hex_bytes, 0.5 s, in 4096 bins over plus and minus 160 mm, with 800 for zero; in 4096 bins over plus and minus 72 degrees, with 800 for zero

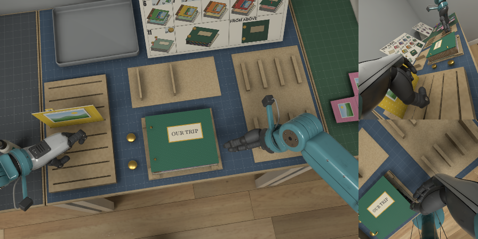R 136 910 213, -86 49 -11, 47 86 20, 14, tips 15 32 125, 21 61 125, 4 61 126. L -266 897 196, 30 94 16, -67 33 -67, 27, tips 16 -18 107, 16 -77 107, 6 -43 74. Base. Camera 979, 0 95 30, 100 0 0

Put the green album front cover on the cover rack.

7D18C28E48A78CC92BD95800800800800800800800800800800800800800800800B75800800800800800800800800800800800800
